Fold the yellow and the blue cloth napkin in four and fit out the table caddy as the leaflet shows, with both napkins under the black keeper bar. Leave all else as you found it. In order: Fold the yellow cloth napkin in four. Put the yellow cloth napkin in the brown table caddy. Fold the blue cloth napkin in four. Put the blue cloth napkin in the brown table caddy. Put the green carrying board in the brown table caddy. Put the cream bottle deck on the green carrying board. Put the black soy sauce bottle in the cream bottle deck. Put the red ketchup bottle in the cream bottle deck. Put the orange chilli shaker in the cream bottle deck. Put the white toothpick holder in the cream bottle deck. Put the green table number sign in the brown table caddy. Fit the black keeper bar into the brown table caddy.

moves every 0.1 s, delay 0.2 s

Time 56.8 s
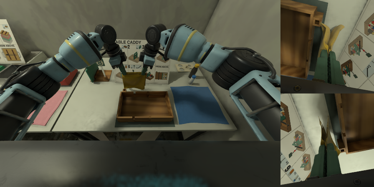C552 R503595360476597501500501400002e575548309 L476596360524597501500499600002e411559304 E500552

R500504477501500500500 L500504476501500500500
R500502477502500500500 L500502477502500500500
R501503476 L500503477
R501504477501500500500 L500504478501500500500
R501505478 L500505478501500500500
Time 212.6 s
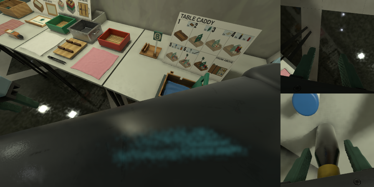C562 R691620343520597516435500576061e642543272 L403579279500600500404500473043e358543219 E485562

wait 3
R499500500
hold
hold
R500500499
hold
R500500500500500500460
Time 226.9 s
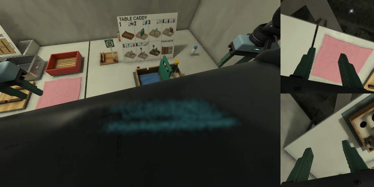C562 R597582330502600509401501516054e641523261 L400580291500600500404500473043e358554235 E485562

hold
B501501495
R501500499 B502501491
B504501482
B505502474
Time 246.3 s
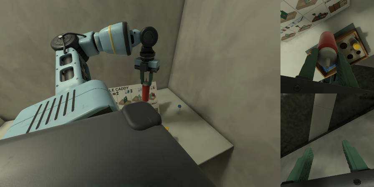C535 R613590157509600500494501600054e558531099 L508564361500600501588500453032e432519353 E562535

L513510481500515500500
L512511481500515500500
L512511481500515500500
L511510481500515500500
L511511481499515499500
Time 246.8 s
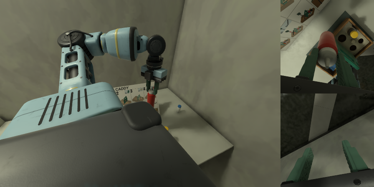C535 R613590157509600500494501600054e558531099 L515571351500600500571500430032e439515355 E562535

L511512481499515499500
L511513481500515500500
L510515482500515500500
L508520482500513500500
L506525482500510500500
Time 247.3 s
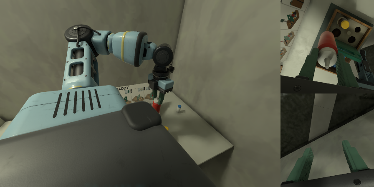C535 R613590157509600500494501600054e558531099 L521577340500600500548500412032e447511356 E562535

L504531484500507500500
L502535487500506500500
L501537490
L501538492
L501535496499500499500
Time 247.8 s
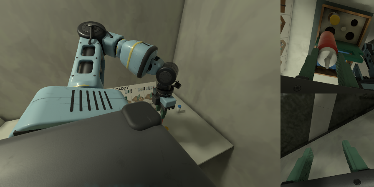C535 R613590157509600500494501600054e558531099 L524594332500600500533500406032e458511358 E562535

L500530499
L499523500
L499515499
L500507499
hold
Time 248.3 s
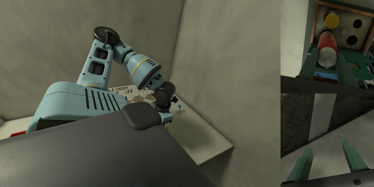C535 R613590157509600500494501600054e558531099 L524610330500600499533499406032e465515360 E562535

hold
hold
L500501500
L499503500
L499504501
L500505500
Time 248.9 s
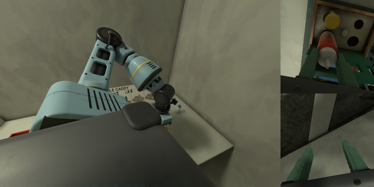C535 R613590157509600500494501600054e558531099 L524612330500600500533499406032e466515361 E562535

L501505500
L501505500
L500505500
L500506500
L500506500
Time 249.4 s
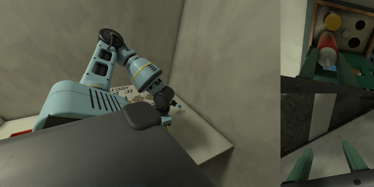C535 R613590157509600500494501600054e558531099 L524615330500600499533499406032e468516361 E562535

L500505500
L500505500
L500505500
L500505500
L500505500
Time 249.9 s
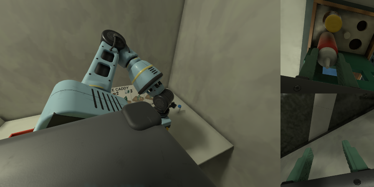C535 R613590157509600500494501600054e558531099 L524618330500600499533499406032e470518362 E562535

L500505500
L500505500
L500505500
L500505500
L500505500
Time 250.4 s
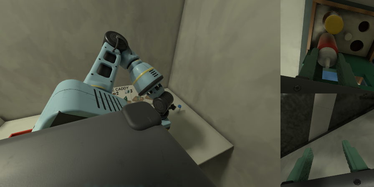C535 R613590157509600500494501600054e558531099 L524621331500600500533499406032e472519362 E562535

L500504500
L500504500
L500503500
L500503500
L500502499
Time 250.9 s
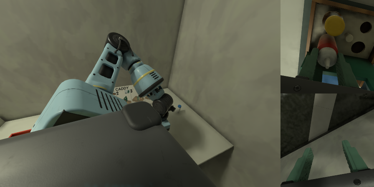C535 R613590157509600500494501600054e558531099 L524624331500600500533499406032e473520362 E562535

L500500500
hold
hold
hold
hold
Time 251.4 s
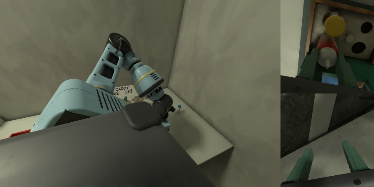C535 R613590157509600500494501600054e558531099 L524624331500600500533499406032e473520362 E562535

hold
L500500500500500500514
L500500499500500500510
hold
hold
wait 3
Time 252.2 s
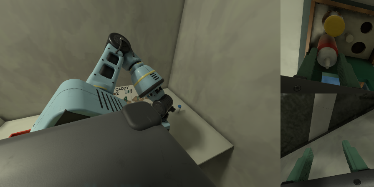C535 R613590157509600500494501600054e558531099 L524624330500600500533500406042e474520362 E562535

hold
L501491500
L501481501
L499469502
L496462504500499500505
L494459508501495501500
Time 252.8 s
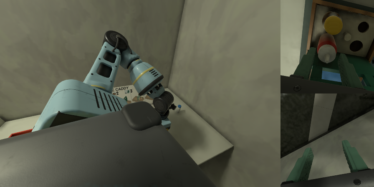C535 R613590157509600500494501600054e558531099 L524616331501600500533499406042e468517361 E562535

L493461512500490501500
L492466514500488501500
L489473514500487501500
L486481514500485500500
L484488514500483500500
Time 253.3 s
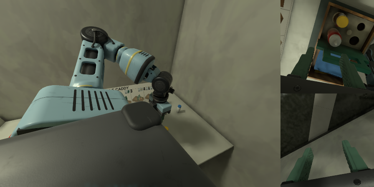C535 R613590157509600500494501600054e558531099 L520597337500600500549500413047e451515358 E562535

L484491513501483501500
L484493512501483501504
L485493512500484500500
L485493513500484500500
L485492513500483501500
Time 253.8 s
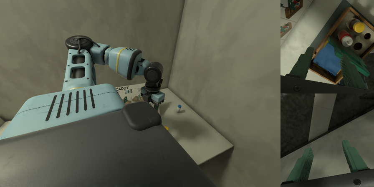C535 R613590157509600500494501600054e558531099 L511592344500600500573500432051e436523357 E562535

L484492513500483501500
L484492513500483500500
L484493514501483500500
L484493514501484501503
L484493513500484501500
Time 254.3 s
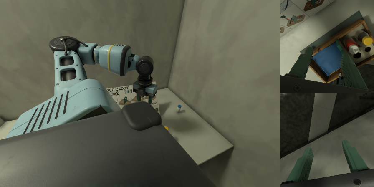C535 R613590157509600500494501600054e558531099 L503587351500600500591500459051e426520350 E562535

L484493513500483500500
L484493514500483500497
L484493513500484500500
L484493513500484500500
L485493513500484500500
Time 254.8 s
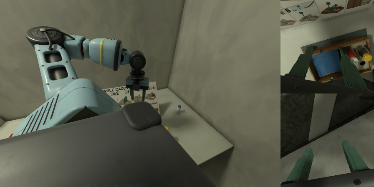C535 R613590157509600500494501600054e558531099 L494584358500600500599500489051e420513342 E562535

L485493513500483500500
L485492513500483501500
L485492513500484501505e497489488
L485493514500484500500
L485493513500483500503
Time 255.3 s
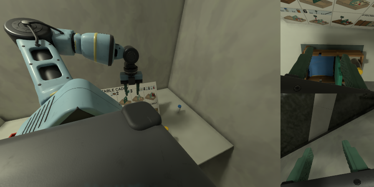C535 R613590157509600500494501600054e558531099 L485579365500600500598500520051e417508335 E562535

L485493513501483500500
L485493512500484500500
L484495511500484500500
L483497511500483499500
L483499510500483498500
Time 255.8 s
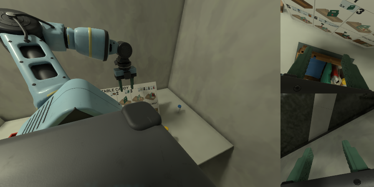C535 R613590157509600500494501600054e558531099 L477576372500600500587500550054e414505330 E562535

L483499510500484498504
L483500510500484498500e492502492
L483500510500484498500e489508494
L484500509500484498500
L484500509500483497500
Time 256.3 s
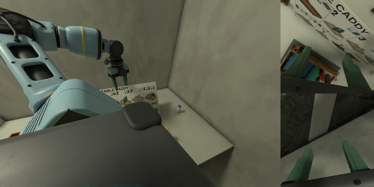C535 R613590157509600500494501600054e558531099 L468576377505600500567497574058e410506325 E562535

L483500509500483497500e491506493
L482500509500484498503e489511496
L483500509499484498500
L484500509499484498496
L484500509500484498500
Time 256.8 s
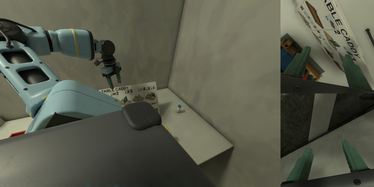C535 R613590157509600500494501600054e558531099 L459576382509600502541495591061e406509322 E562535

L483500509500483498497
L483500509500483498500
L483500509500484498500
L483500509500484497500
L483500509500484497500
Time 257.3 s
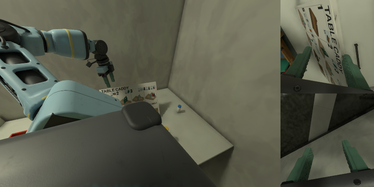C535 R613590157509600500494501600054e558531099 L450576387512599505510494599057e404509319 E562535

L483500508500484498500
L483500509500483498500
L483500509500483498500
L483500510500484498505
L483500510500484498500
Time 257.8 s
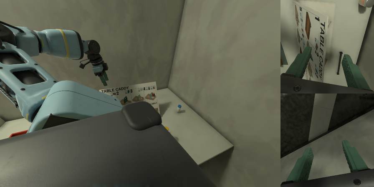C535 R613590157509600500494501600054e558531099 L440576392515598509479494598057e403508316 E562535

L483499509500484497497
L483499509500483497500e502497499
L483499510500483498500
L483500509499484498500
L484500508500485498500
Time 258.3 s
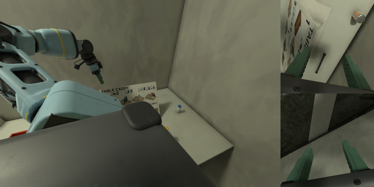C535 R613590157509600500494501600054e558531099 L431575397516598513449497586059e404508316 E562535

L490501505500491499500
L497500502500497500500
L500500500
hold
L499500501500499500500
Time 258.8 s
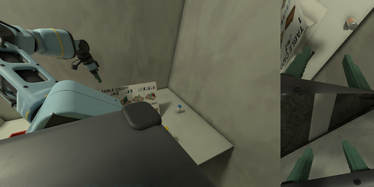C535 R613590157509600500494501600054e558531099 L426575399516597515437498578059e404508316 E562535

L493501505500493499500
L486504508500487498504
L485511510501485497500
L486518512502486497497
L488526514503488497500e499508508
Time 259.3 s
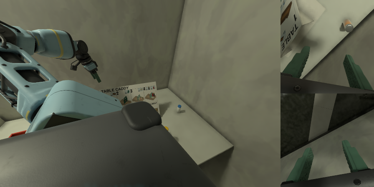C535 R613590157509600500494501600054e558531099 L421579403516597519424500565063e403509317 E562535

L490533515504489498500
L491538516504489498500
L491539516505489498500
L490540516505489498500
L489540516505489498500
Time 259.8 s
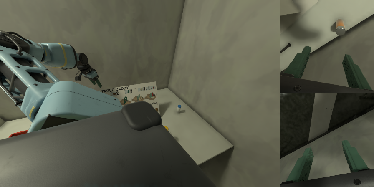C535 R613590157509600500494501600054e558531099 L416596410516595528413499550060e402516323 E562535

L490536515504490498500
L491530513503491498500
L493522510503493499500
L495515508503496499500
L498508504501498500500
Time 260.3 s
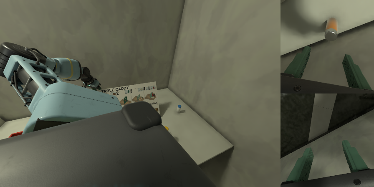C535 R613590157509600500494501600054e558531099 L411614418513592538406500533060e402526330 E562535

hold
hold
hold
L501506501
L502512503500500500503
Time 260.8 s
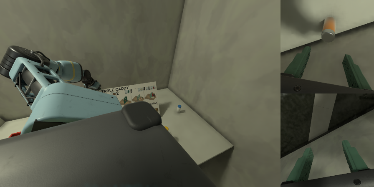C535 R613590157509600500494501600054e558531099 L410616419513591538405500532060e402527331 E562535

L503518506
L503523507500500500493
L504525507e507513514
L503526507501500500493
L502527506
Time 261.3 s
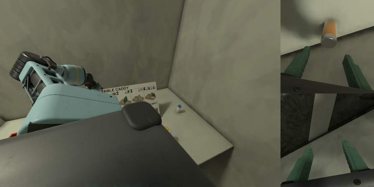C535 R613590157509600500494501600054e558531099 L412626422513591538405500532056e404533336 E562535

L502525505
L501518503
L501511501
hold
L500501500500500500503
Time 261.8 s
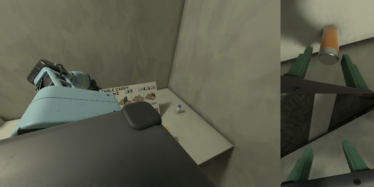C535 R613590157509600500494501600054e558531099 L413637424513591539405500532054e407541341 E562535

L500500500
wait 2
L500500500500500500503
L500500500500500500503
L500500500500500500496
hold
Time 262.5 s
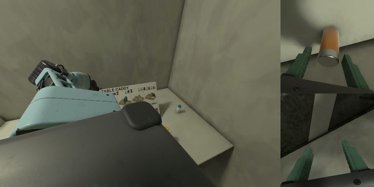C535 R613590157509600500494501600054e558531099 L413637424513591539405500532057e407541341 E562535

hold
L499500501500500500491
L499500502500500500487
hold
hold
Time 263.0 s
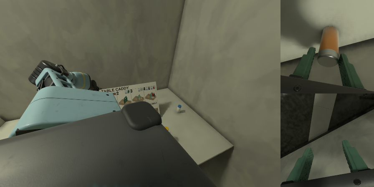C535 R613590157509600500494501600054e558531099 L413637424513591539405500532040e407541341 E562535

L499500500500500500460
hold
hold
hold
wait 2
L499491499
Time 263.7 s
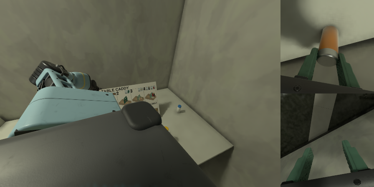C535 R613590157509600500494501600054e558531099 L413637425513591539405500532035e407541341 E562535

L499480498
L499468495
L500460493500501500500
L500456492500503500500
L500456492500504500500
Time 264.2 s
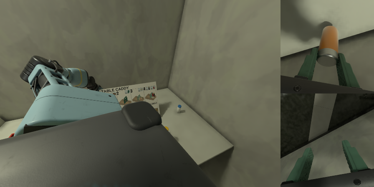C535 R613590157509600500494501600054e558531099 L412625423513591539405500532035e404533336 E562535

L499457492500505500500
L499458492500505500500e496481483
L500458492500505499500
L501459491500506499500
L504462492500508500500
